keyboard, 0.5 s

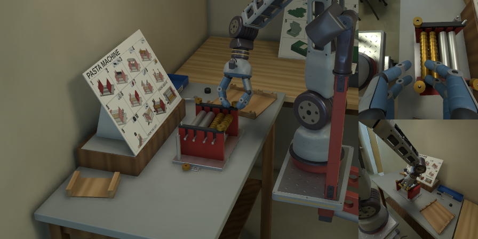R 143 828 1679, -17 88 -44, -93 0 36, 26, tips 18 -21 147, 18 21 146, -18 22 147, -18 -21 147. Base. Camera 976, -2 46 89, 100 5 0

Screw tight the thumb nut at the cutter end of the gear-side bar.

> a3 w39 i1 middle 0 -5 -1
